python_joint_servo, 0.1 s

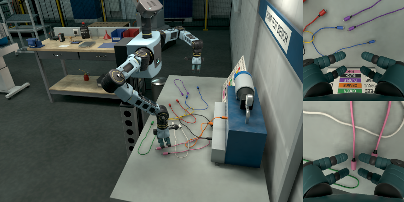R joints 76 106 -122 122 66 -50 86, 232 -438 22, 0 1 -100, 45 -89 -1, 19, tips 19 -18 107, 19 17 106, -19 17 106, -19 -17 106. L joints 75 73 -84 133 81 -87 -30, 350 237 185, 0 0 -100, 1 100 0, 29, tips 19 23 109, 19 -23 110, -19 -23 110, -19 23 110. Torso joints 811. Base. Camera 482 -1443 917, -25 83 -50, 97 25 -6
right.servo_j([1.325, 1.852, -2.134, 2.127, 1.147, -0.870, 1.508])
right.gripper.move(0.019)
right.move_thumb(0.019, -0.018, 0.107)
right.move_index(0.019, 0.017, 0.106)
right.move_middle(-0.019, 0.017, 0.106)
right.move_ring(-0.019, -0.017, 0.106)
left.servo_j([1.311, 1.267, -1.462, 2.328, 1.416, -1.519, -0.520])
left.gripper.move(0.029)
left.move_thumb(0.019, 0.023, 0.109)
left.move_index(0.019, -0.023, 0.110)
left.move_middle(-0.019, -0.023, 0.110)
left.move_ring(-0.019, 0.023, 0.110)
torso.move(0.811)
base.move(0.000, 0.000, 0.000)

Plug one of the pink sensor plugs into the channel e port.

right.servo_j([1.300, 1.762, -2.197, 2.054, 1.108, -0.773, 1.581])
right.gripper.move(0.013)
right.move_thumb(0.019, -0.017, 0.108)
right.move_index(0.019, 0.015, 0.107)
right.move_middle(-0.019, 0.016, 0.107)
right.move_ring(-0.019, -0.015, 0.107)
left.servo_j([1.310, 1.269, -1.462, 2.331, 1.416, -1.519, -0.519])
